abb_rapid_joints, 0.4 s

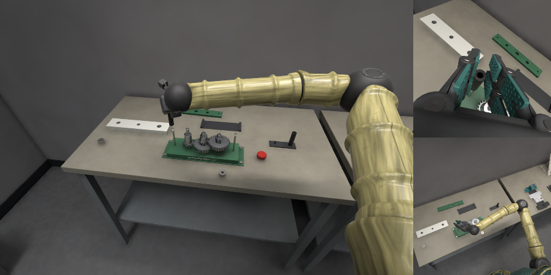R joints 100 40 82 115 43 69 81, 833 -50 226, 80 10 -60, 12 -99 -1, 19. Torso joints 642. Base. Head -14 40. Camera 132 -21 650, 74 -19 -65, -25 -97 0
MoveAbsJ [99.5,39.7,81.6,115.2,43.0,68.7,80.9], vmax, fine, tool0;
g_MoveTo 18.8;
Set_torso [641.9];
Set_base [0.0,0.0,0.0];
Set_head [-14.5,40.3];

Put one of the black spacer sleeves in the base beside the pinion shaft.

MoveAbsJ [97.8,40.3,81.3,116.1,40.8,68.5,81.8], vmax, fine, tool0;
g_MoveTo 0.0;
Set_head [-14.4,40.3];
